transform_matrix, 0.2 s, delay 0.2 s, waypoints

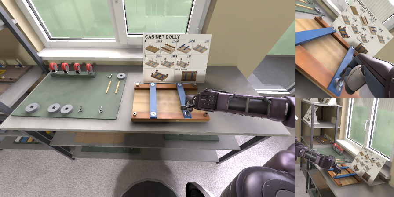R 416 -301 70, 0 0 -100, 97 -26 0, 0, tips 18 37 67, 15 38 104, 5 37 63, -9 34 56, -19 33 50. Base. Head -15 49. Camera 126 -22 554, 63 -17 -75, -26 -97 0
matrix: 0.259 0.966 0.000 0.416 0.966 -0.259 -0.002 -0.301 -0.002 0.000 -1.000 0.070; gripper: 0.000; thumb: 0.018 0.037 0.067; index: 0.015 0.038 0.104; middle: 0.005 0.037 0.063; ring: -0.009 0.034 0.056; little: -0.019 0.033 0.050
base: 0.000 0.000 0.000
head: -0.261 0.854

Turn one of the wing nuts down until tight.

matrix: 0.258 0.966 0.000 0.397 0.966 -0.258 -0.008 -0.319 -0.007 0.002 -1.000 0.070; index: 0.014 0.043 0.105; ring: -0.008 0.033 0.056; little: -0.019 0.032 0.051
head: -0.259 0.854
